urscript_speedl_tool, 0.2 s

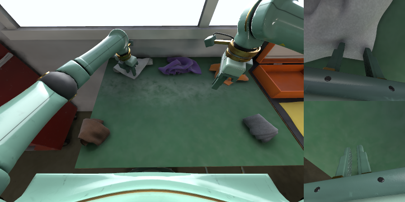R 237 308 272, 0 100 0, 42 0 91, 12. L -123 455 495, 9 99 14, 85 0 -53, 38. Base. Head 0 57. Camera 1280, 0 84 54, 100 0 0

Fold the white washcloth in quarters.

speedl(in_tool([0.000, 0.000, 0.000, 0.00, 0.00, 0.00]), a=5) # right
rq_move(228) # right
speedl(in_tool([-0.007, -0.003, 0.030, 0.01, 0.01, 0.00]), a=5) # left
rq_move(167) # left
set_base([0.000, 0.000, 0.00])
set_head([0.00, 0.00])
